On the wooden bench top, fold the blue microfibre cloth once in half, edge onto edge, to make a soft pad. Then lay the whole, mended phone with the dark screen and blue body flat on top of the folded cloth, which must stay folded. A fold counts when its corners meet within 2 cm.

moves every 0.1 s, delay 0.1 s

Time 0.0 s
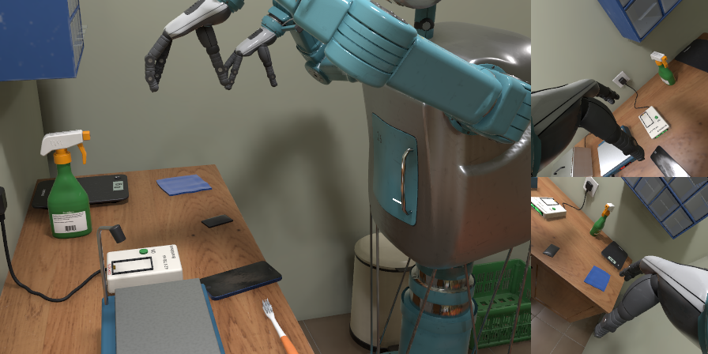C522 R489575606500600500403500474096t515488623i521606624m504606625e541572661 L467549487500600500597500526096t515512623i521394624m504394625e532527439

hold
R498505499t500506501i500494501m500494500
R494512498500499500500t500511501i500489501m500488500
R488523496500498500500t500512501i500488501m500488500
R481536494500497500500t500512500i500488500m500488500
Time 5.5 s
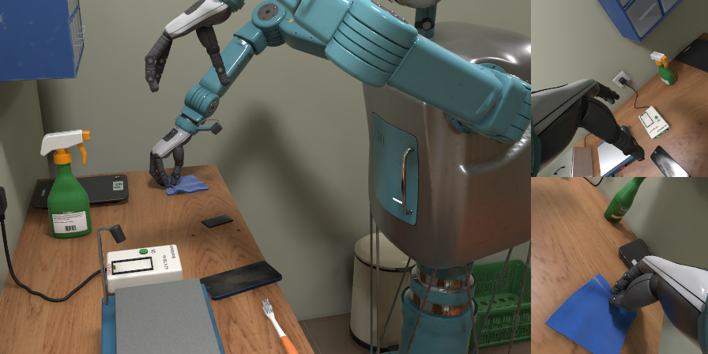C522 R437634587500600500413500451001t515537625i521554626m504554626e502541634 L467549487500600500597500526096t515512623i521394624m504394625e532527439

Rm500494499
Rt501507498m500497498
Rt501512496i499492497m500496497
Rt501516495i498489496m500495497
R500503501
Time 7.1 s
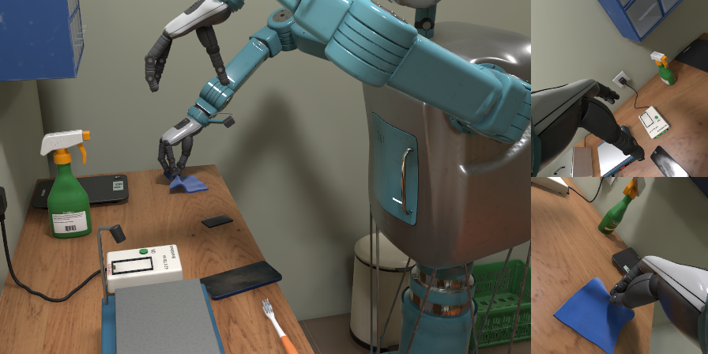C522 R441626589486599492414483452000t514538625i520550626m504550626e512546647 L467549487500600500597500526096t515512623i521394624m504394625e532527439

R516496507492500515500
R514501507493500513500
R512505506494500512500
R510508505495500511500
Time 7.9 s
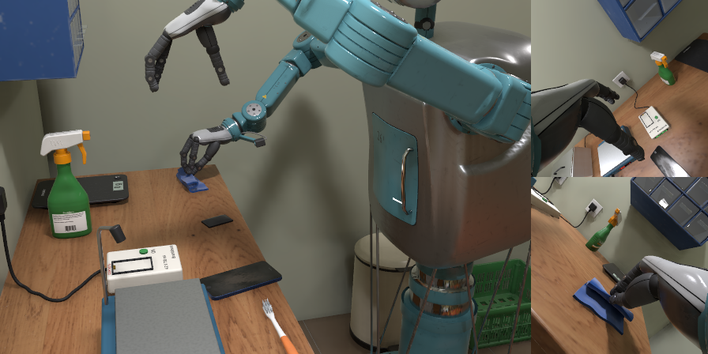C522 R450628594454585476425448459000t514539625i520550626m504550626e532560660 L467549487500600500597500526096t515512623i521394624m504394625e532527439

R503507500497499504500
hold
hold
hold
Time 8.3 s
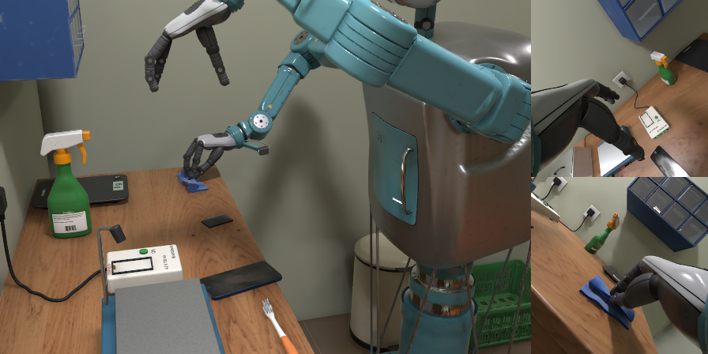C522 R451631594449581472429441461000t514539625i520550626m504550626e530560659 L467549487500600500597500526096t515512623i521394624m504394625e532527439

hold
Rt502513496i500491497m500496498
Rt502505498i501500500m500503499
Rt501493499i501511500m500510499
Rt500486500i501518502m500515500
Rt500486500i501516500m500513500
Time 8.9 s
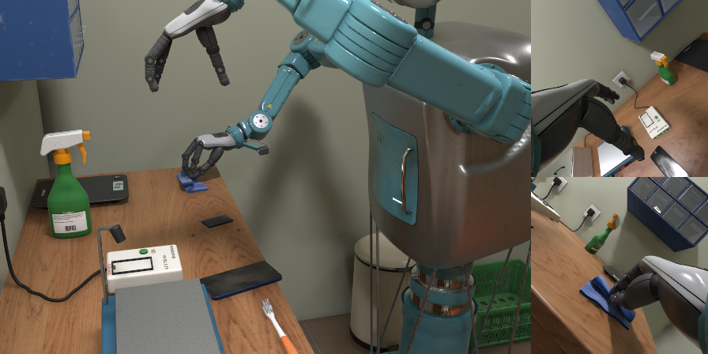C522 R451630594449581472429441461003t515537624i521554626m504557625e530560659 L467549487500600500597500526096t515512623i521394624m504394625e532527439

Rt500492500i499509499
hold
hold
Ri500501500
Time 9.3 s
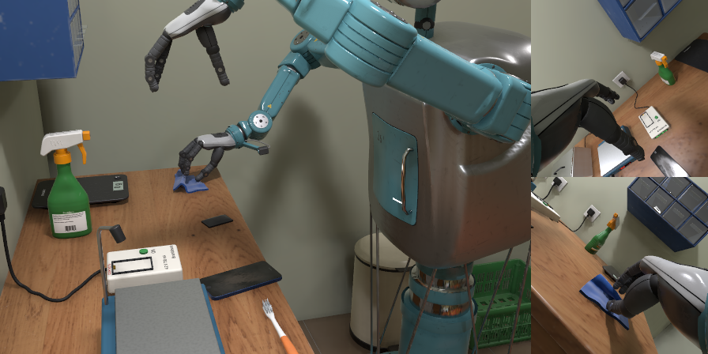C522 R451630594449581472429441461025t515527624i521567625m504567625e530560659 L467549487500600500597500526096t515512623i521394624m504394625e532527439

hold
hold
hold
R501499501
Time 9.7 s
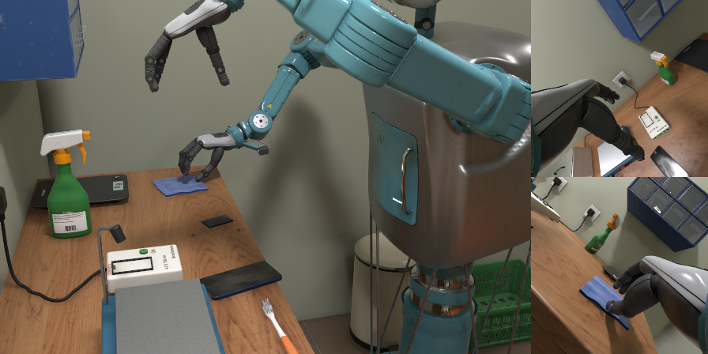C522 R451630594449581472429441461026t515526624i521567625m504567625e530560659 L467549487500600500597500526096t515512623i521394624m504394625e532527439

R504495502501500498500
R506491504503501496500
R506490504504501495500
R506489503504500494500
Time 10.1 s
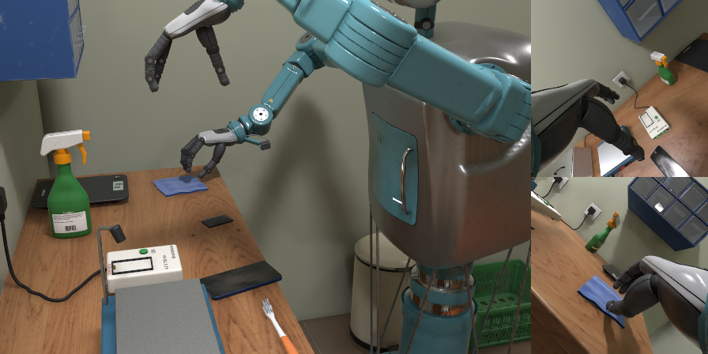C522 R453628595452584475426445460026t515526625i521567625m504567625e534561660 L467549487500600500597500526096t515512623i521394624m504394625e532527439

R506489502504500493500
R506488502503500492500
R505488502504499492500
R504489502505499491500
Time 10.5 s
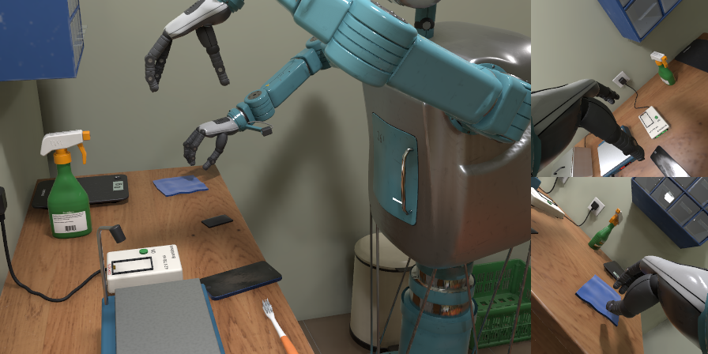C522 R456624596459589479422454458026t515526625i521567625m504567625e541562663 L467549487500600500597500526096t515512623i521394624m504394625e532527439

R504489501505500491500
R505490501505500490500
R505490501505499491500
R504493501503499493500
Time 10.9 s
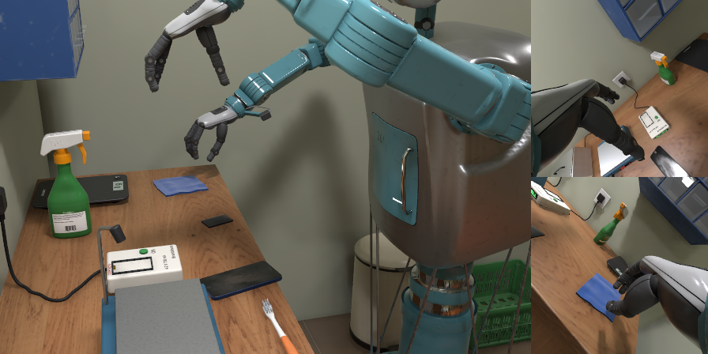C522 R458619597473595486416470454026t515526625i521567625m504567625e542560663 L467549487500600500597500526096t515512623i521394624m504394625e532527439

R502496501502500496500
hold
R500499500e500503499
R500500500500500499500e500503499
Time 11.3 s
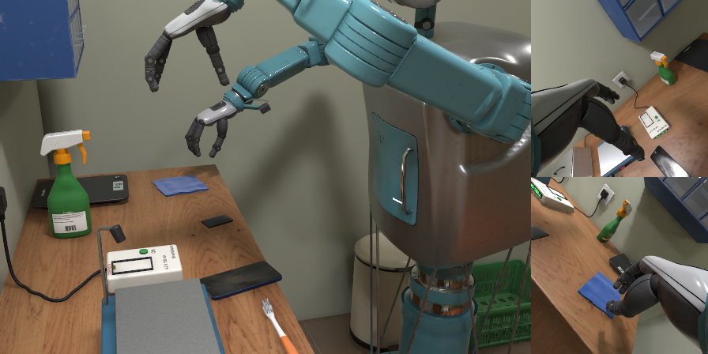C522 R459617597478597488415475453026t515526625i521567625m504567625e542560663 L467549487500600500597500526096t515512623i521394624m504394625e532527439

Re500501499
hold
hold
hold
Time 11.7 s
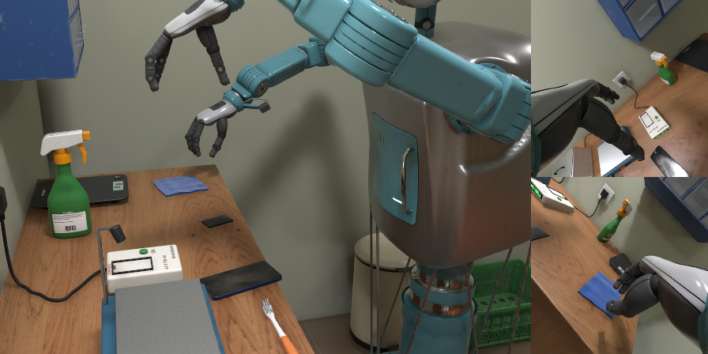C522 R459617597479597488415476453026t515526625i521567625m504567625e542561663 L467549488500600500597500526096t515512623i521394624m504394625e532526439

hold
Re501503499
Re503507499
hold
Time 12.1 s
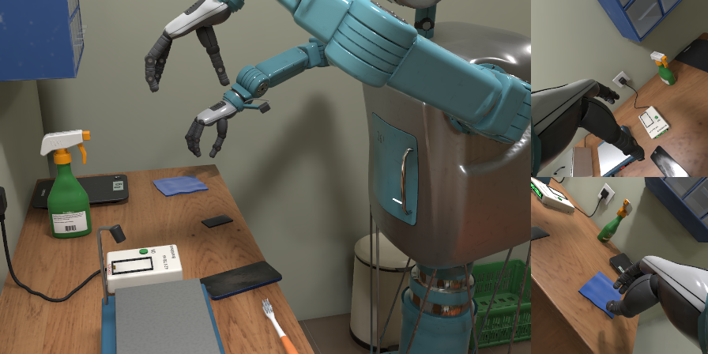C522 R459617597479597488415476453026t515526625i521567625m504567625e542561663 L467549487500600500597500526096t515512623i521394624m504394625e532527439

Re503509499
Re503512499
Re503513499
Re505517499
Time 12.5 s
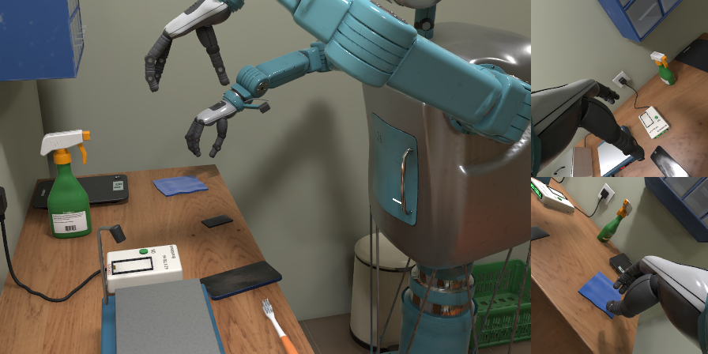C522 R459617597479597488415476453026t515526625i521567625m504567625e543565663 L467549487500600500597500526096t515512623i521394624m504394625e532527439

Re506522498
Re506527496
Re506531494
Re506535491
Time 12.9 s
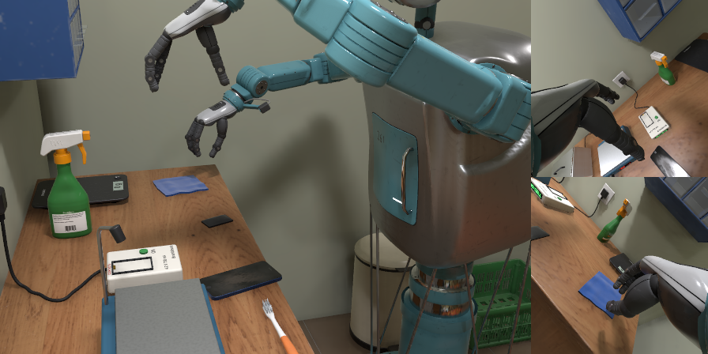C522 R459617598479597488415476453026t515526625i521567625m504567625e545574662 L467549487500600500597500526096t515512623i521394624m504394625e532526439

Re505538487
Re504540483
R500500500e503541479
Re501540476
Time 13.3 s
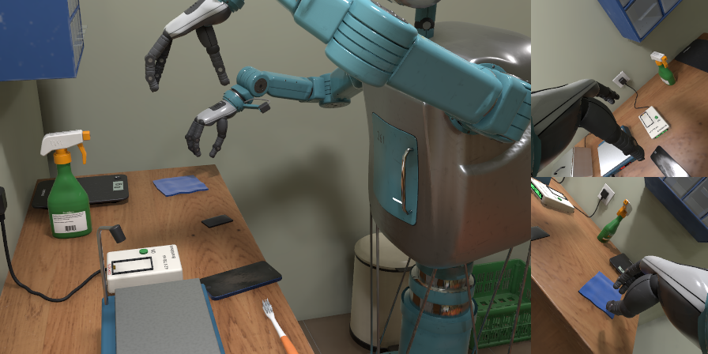C522 R459617597479597488415476453026t515526625i521567625m504567625e547590656 L467549487500600500597500526096t515512623i521394624m504394625e532526439

Re499538473
Re498536470
Re496533469
Re497521479
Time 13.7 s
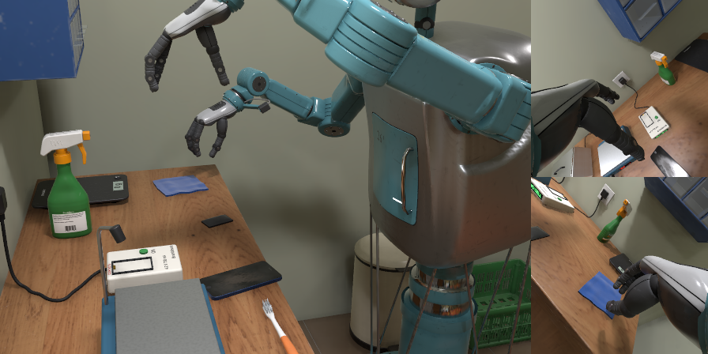C522 R459617597479597488415476453026t515526625i521567625m504567625e547607645 L467549487500600500597500526096t515512623i521394624m504394625e532526439

hold
hold
hold
hold
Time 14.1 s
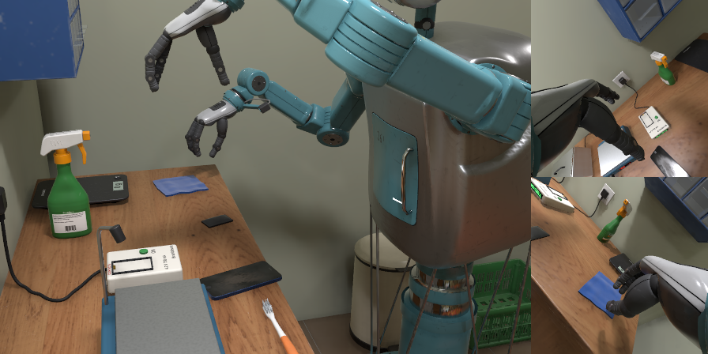C522 R459617598479597488415476453026t515526625i521567625m504567625e546612639 L467549487500600500597500526096t515512623i521394624m504394625e532527439

R493501497501500499500t500502500i500498500m500498500
R485502493502500496500t500505499m500499500
R473505488504500493500t500502500i500499500m500499500
R464507485505501491500
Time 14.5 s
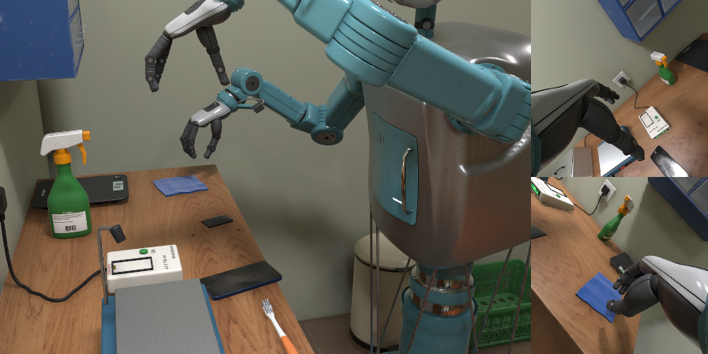C522 R456618596482598490414479453023t515528624i521566625m504566625e542611639 L467549487500600500597500526096t515512623i521394624m504394625e532527439

R459509483506501490500e448489477
R460511483506501490500
R468515485504500493500
R478518489502500497500
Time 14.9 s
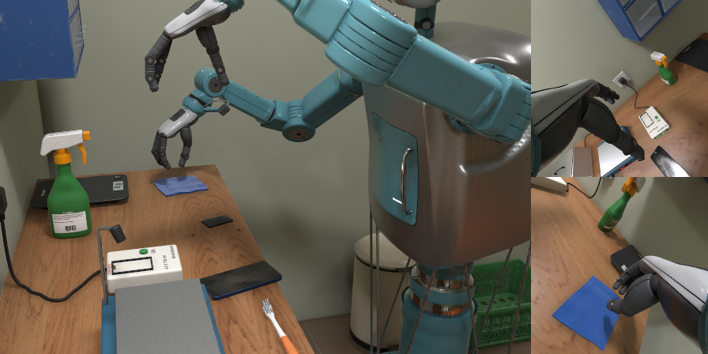C522 R439622589498600499412498453022t515528624i521566625m504566625e521606631 L467549487500600500597500526096t515512623i521394624m504394625e532526439

R488515493501500499500
R494510497
R498506499
R499503499
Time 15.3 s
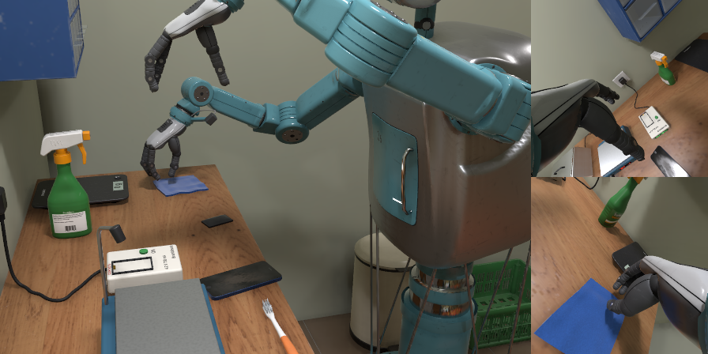C522 R434628586500600500412500453022t515528624i521566625m504566625e516605625 L467549487500600500597500526096t515512623i521394624m504394625e532527439

hold
R500500500
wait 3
R500502500
R500505501500499500500
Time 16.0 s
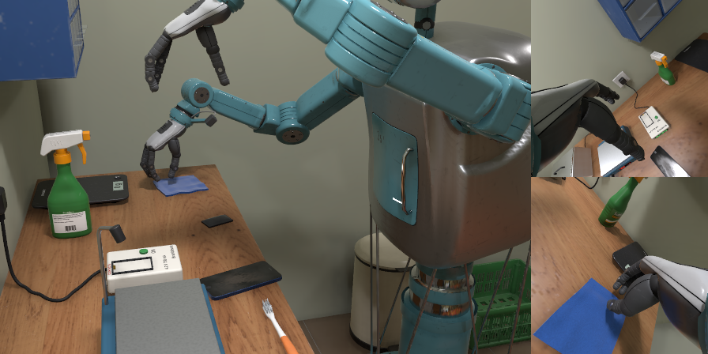C522 R434628586500600500412500453022t515528624i521566625m504566625e516606625 L467549487500600500597500526096t515512623i521394624m504394625e532527439

R500506501
R500505501
R500505500
R500505500
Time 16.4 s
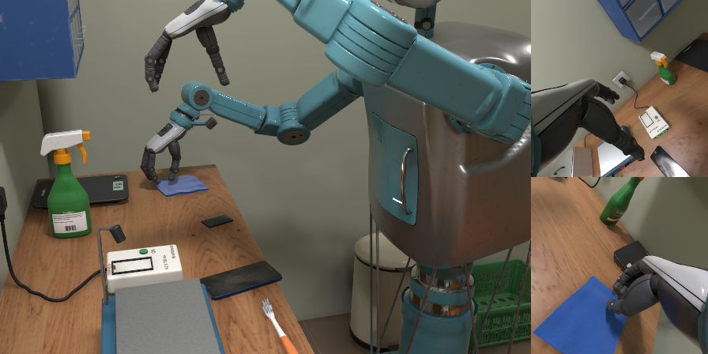C522 R434630587500600500412500452022t515528624i521566625m504566625e517606625 L467549487500600500597500526096t515512623i521394624m504394625e532527439

R500506500
R500506500
R500506500
R500505500500499500500
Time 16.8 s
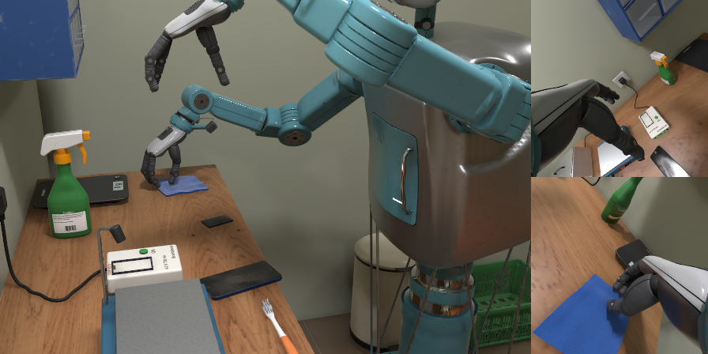C522 R434633587500600500412500452022t515528624i521566625m504566625e517607625 L467549487500600500597500526096t515512623i521394624m504394625e532527439

R500505500
R500506500
R500500500
Ri500500501
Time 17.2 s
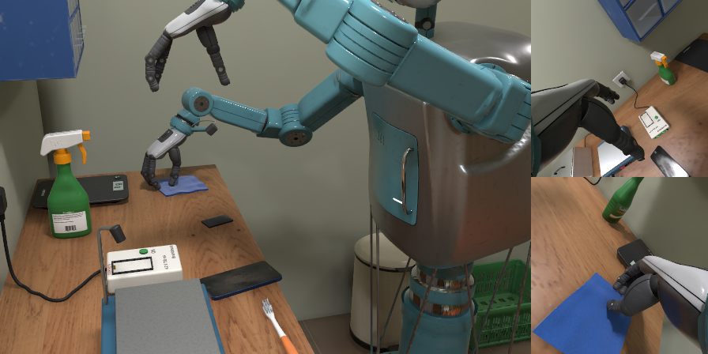C522 R434634587499600500413499451022t515528624i521565625m504565625e518607625 L467549487500600500597500526096t515512623i521394624m504394625e532526439

hold
hold
hold
hold
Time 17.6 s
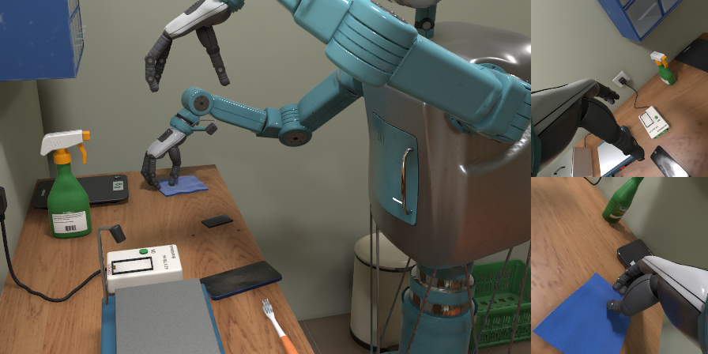C522 R434634587500600500413500451022t515528624i521565626m504565625e517607625 L467549487500600500597500526096t515512623i521394624m504394625e532527439

Rt500503500i500495500m500497501
R501501500t500505500i500493499m500495500
R501502500t500505500i500492499m500495500
R500503500t500505500i500493500m500494500
Rt500505500i500495500m500495500
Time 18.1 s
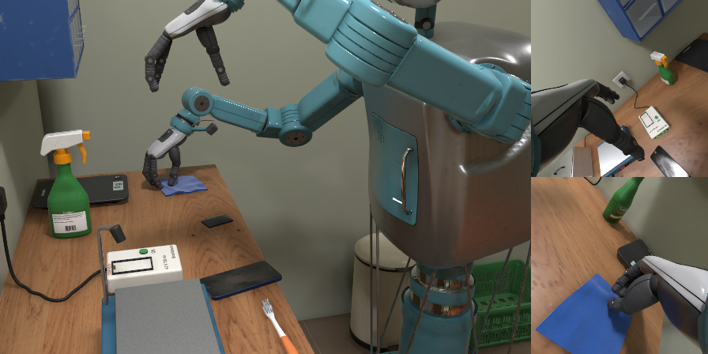C522 R434634587500600500413500451013t515532625i521559625m504561625e518607625 L467549487500600500597500526096t515512623i521394624m504394625e532527439

Rt500505500i500494500m500495500
Rt500506500i500494500m500495500
R500503500t500506499i500494499m500495500
Rt500507499i500493498m500495500
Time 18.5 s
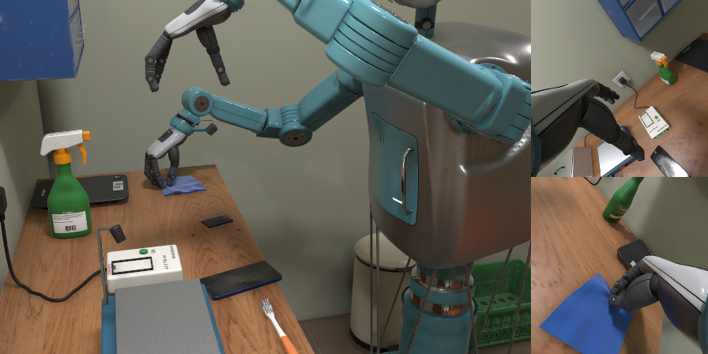C522 R434634587500600500413500451003t515536625i521553626m504555625e518607625 L467549487500600500597500526096t515512623i521394624m504394625e532527439

Rt500503499m500494500
Ri500498499m500494499
Rt500508498i499496499m500498499
Rt501513497i499493498m501498498
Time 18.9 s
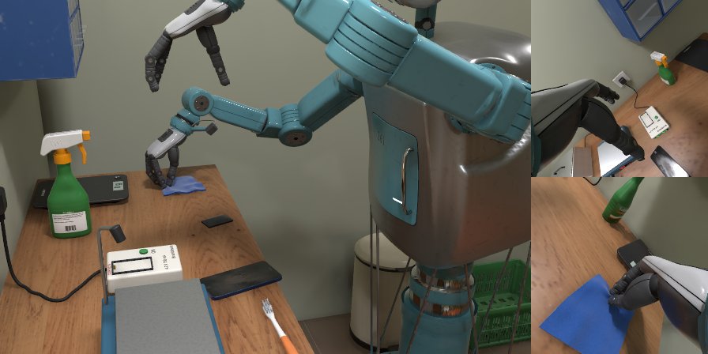C522 R434634586499600500413500451000t515535625i522551626m504550626e517607625 L467549487500600500597500526096t515512623i521394624m504394625e532527439

Rt502517495i499491497m501497498
R500503501
Ri499491497m500496498
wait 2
Rt501516495
hold
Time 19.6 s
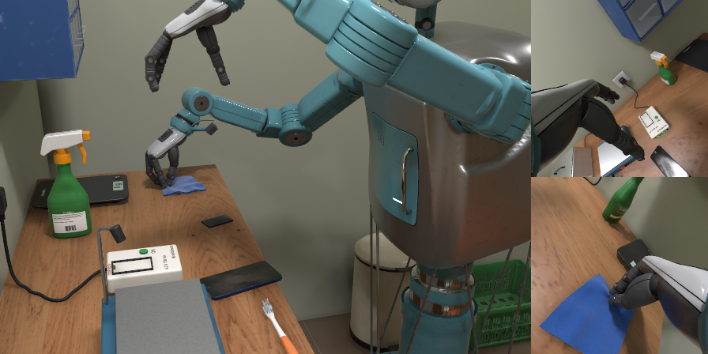C522 R434634587500600500413500451000t515537626i522551626m504551626e518607625 L467549487500600500597500526096t515512623i521394624m504394625e532527439

hold
R502493501499500502500
R505486502497500504500
R510481505495500508500
R515481507493500512500
